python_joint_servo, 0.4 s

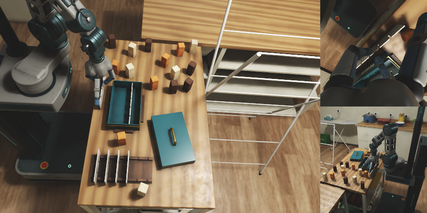R joints -67 95 -3 148 0 35 -27, 317 51 75, 0 0 -100, 100 -2 0, 16, tips 0 -18 157, 124 0 138, 0 17 157, -124 0 138. Torso joints 595. Base. Camera 492 -594 1011, 9 49 -87, 100 0 10
arm.servo_j([-1.161, 1.650, -0.052, 2.579, 0.000, 0.616, -0.468])
arm.gripper.move(0.016)
arm.move_thumb(0.000, -0.018, 0.157)
arm.move_index(0.124, 0.000, 0.138)
arm.move_middle(0.000, 0.017, 0.157)
arm.move_ring(-0.124, 0.000, 0.138)
torso.move(0.595)
base.move(0.000, 0.000, 0.000)

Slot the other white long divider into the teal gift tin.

arm.servo_j([-1.327, 1.801, 0.140, 2.479, 0.000, 0.523, -0.461])
arm.move_thumb(0.000, -0.017, 0.158)
arm.move_index(0.125, 0.000, 0.138)
arm.move_middle(0.000, 0.018, 0.157)
arm.move_ring(-0.125, 0.000, 0.138)
